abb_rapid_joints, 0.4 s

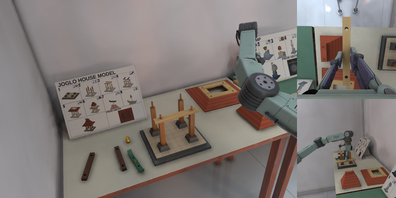R joints -29 111 84 71 64 111 140, 758 -91 217, -20 2 -98, 12 99 -1, 21. Torso joints 601. Base. Camera 115 672 768, 78 -32 -53, -44 -89 -10
MoveAbsJ [-28.6,111.0,84.1,70.8,63.8,110.8,139.5], vmax, fine, tool0;
g_MoveTo 21.0;
Set_torso [600.5];
Set_base [0.0,0.0,0.0];

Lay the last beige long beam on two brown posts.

MoveAbsJ [-26.1,114.7,83.0,64.4,62.3,115.4,141.5], vmax, fine, tool0;
g_MoveTo 0.1;
Set_torso [601.3];
